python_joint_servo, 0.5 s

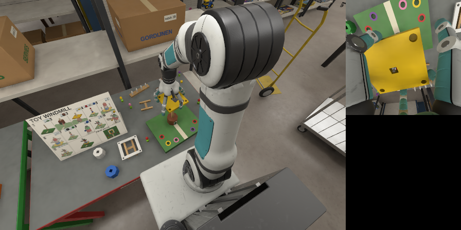R joints 9 7 126 0 48 -35, 459 -62 272, -1 0 -100, 90 43 0, 125, tips 0 -73 147, 89 -29 145, 37 52 148, -44 61 146, -90 -29 145. Torso joints 734. Base. Camera 4 154 888, 49 -25 -83, -46 -89 0
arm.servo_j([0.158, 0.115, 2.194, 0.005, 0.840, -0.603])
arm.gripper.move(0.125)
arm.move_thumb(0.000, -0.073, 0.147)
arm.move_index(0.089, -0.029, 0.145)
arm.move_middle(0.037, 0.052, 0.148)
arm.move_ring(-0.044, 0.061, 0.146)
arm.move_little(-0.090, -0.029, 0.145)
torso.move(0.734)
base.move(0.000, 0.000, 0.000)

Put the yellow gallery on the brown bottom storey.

arm.servo_j([0.164, 0.156, 2.209, 0.018, 0.786, -0.618])
arm.gripper.move(0.112)
arm.move_thumb(-0.001, -0.065, 0.148)
arm.move_index(0.089, -0.029, 0.146)
arm.move_middle(0.038, 0.054, 0.148)
arm.move_ring(-0.039, 0.049, 0.148)
arm.move_little(-0.090, -0.030, 0.145)
